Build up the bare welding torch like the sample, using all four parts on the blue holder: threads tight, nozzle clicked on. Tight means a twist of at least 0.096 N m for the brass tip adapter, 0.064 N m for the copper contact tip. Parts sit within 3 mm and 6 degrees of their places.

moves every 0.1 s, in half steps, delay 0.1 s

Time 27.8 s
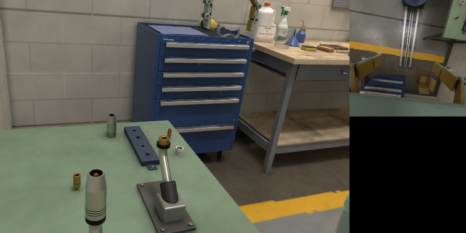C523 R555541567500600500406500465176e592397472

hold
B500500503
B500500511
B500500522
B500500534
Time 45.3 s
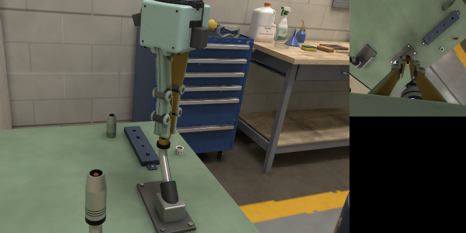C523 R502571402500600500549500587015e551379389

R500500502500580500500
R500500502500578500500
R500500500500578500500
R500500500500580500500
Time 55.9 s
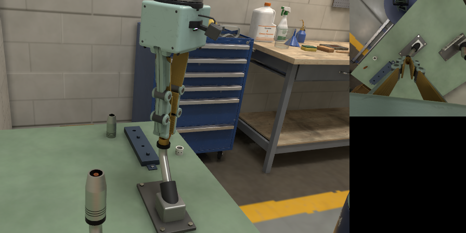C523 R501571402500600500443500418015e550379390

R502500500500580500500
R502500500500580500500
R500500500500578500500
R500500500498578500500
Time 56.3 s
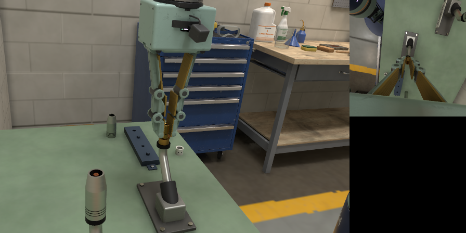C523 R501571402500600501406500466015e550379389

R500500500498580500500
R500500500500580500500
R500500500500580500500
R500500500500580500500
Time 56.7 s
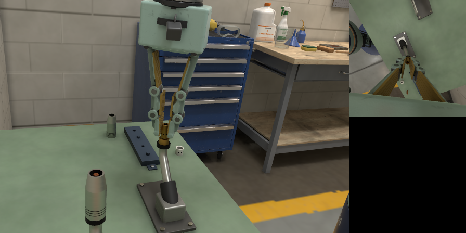C523 R501571402500600500404500527015e550379390

R500500500500580500500
R500500500500578500500
R500500500500578500500
R500500500500580500500
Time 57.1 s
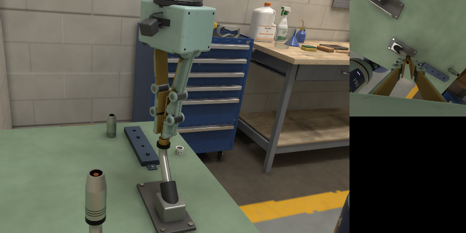C523 R502571402500600500437500577015e550379390

R500500500500580500500
R500500500500578502500
R500500500500570500510
R500500500500542500508
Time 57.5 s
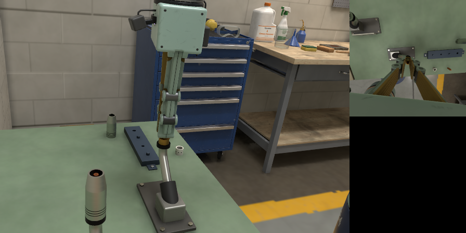C523 R502571402500600500485500599015e550379390

R500500500500504500500
R500500498500462500500
R498500500500432500500
R500500502500420500500
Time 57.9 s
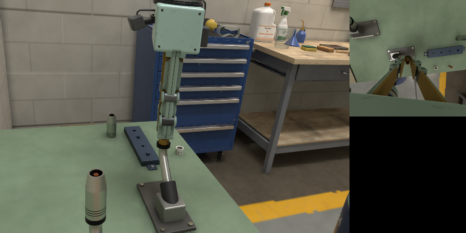C523 R501571402500600500491500600023e550379390

R500500500500420500500
R500500500500420500500
R500500500500420500500
R500500500500422500500
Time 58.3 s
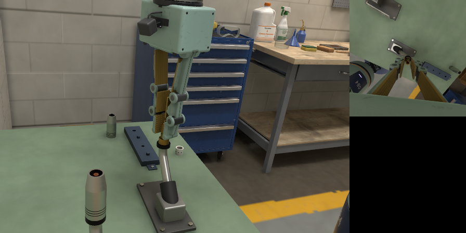C523 R501571402500600500429500571023e550379390

R500500500500422500500
R502500500500420500500
R500500500500420500500
R500500500500422500500
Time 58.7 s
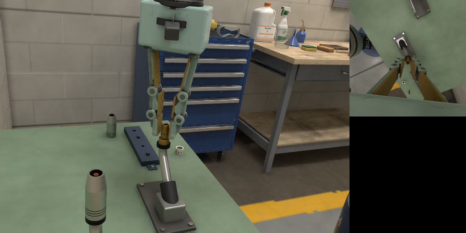C523 R502571402500600500403500524023e550379390

R500500500500422500500
R500500500500422500500
R500500500500420500500
R500500500500420500500
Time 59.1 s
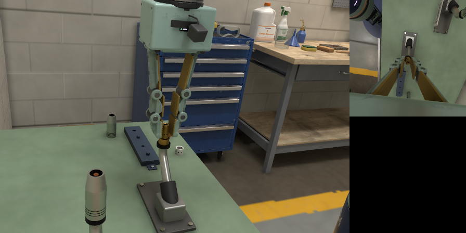C523 R501571402500600500410500457023e550379390

R500500500500420500500
R500500500500422500500
R500500500500422500500
R500500500500420500500
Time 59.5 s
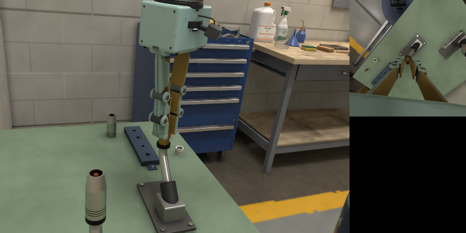C523 R502571402500600500452500413023e550379390

R500500500500420500500
R500500500500422500500
R500500500500422500500
R500500500500420500500
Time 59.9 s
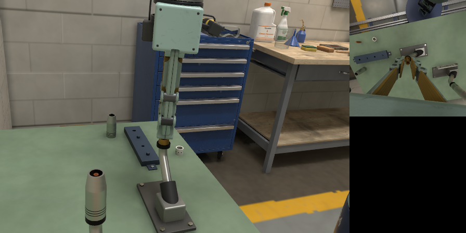C523 R502571402500600499511500401023e550379390

R500500500500420500500
R500500500500422500500
R500500500500422500500
R500500500500422500500
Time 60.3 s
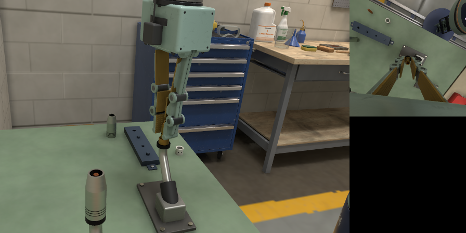C523 R502571402500600499561499421023e550380390

R500500500500420500500
R500500500500420502500
R500500500500422502500
R500500500500422500500
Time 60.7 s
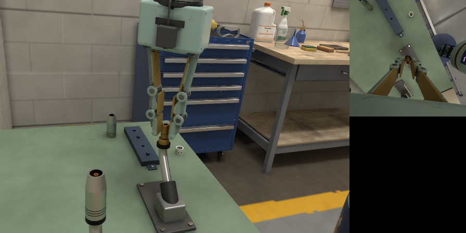C523 R502571402500600500598500478023e550379390

R500500500500422500500
R500500500500420500500
R500500500500420500500
R500500500500420500500
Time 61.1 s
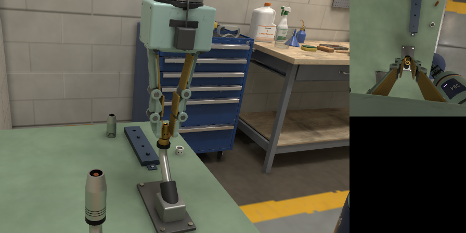C523 R502571402500600500592500539023e550379390

R500500500500422500500
R500500500500422500500
R500500500500436500486
R500500500500466500500
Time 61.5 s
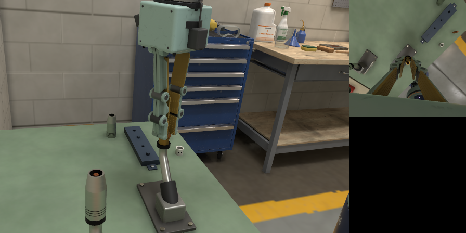C523 R502571402500600500554500584023e550380390

R500500500500488500500
hold
hold
hold
R500500500500502500504
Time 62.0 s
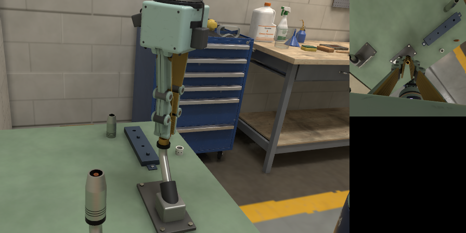C523 R502571402500600500546500589015e550379390

hold
hold
R500500502500534500500
R500500502500568500500
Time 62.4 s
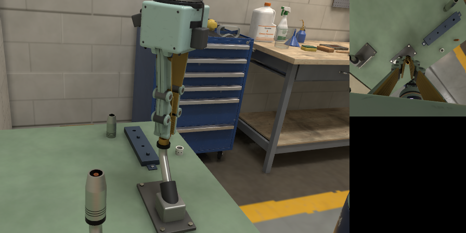C523 R502571402500600500546500589015e550379390

R500500500500580500500
R500500500500580500500
R500500502500580500500
R500500502500578500500
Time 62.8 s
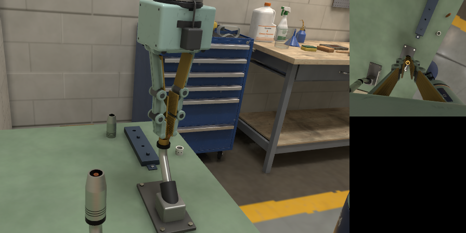C523 R502571402500600500587500550015e550379390

R500500502502578500500
R500500502502580500500
R500500502500580500500
R500500502498580500500
